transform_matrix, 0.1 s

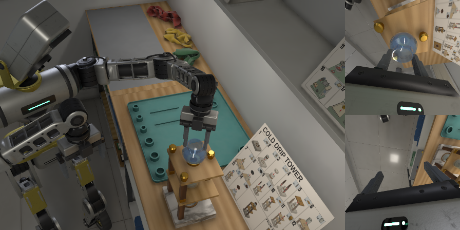R 404 4 361, 0 0 -100, 0 100 0, 110. L 543 324 354, 17 -20 -97, 78 63 1, 53. Base. Camera 1059 -234 1205, -54 48 -69, 63 77 4
right matrix: -1.000 0.000 0.000 0.404 0.000 1.000 0.000 0.004 0.000 0.000 -1.000 0.361; gripper: 0.110
left matrix: -0.603 0.780 0.167 0.543 0.754 0.626 -0.200 0.324 -0.260 0.005 -0.966 0.354; gripper: 0.053
base: 0.000 0.000 0.000

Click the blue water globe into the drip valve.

right matrix: -1.000 0.000 0.000 0.403 0.000 1.000 0.000 0.004 0.000 0.000 -1.000 0.361
left matrix: -0.604 0.779 0.166 0.543 0.753 0.626 -0.200 0.324 -0.260 0.004 -0.965 0.354; gripper: 0.068
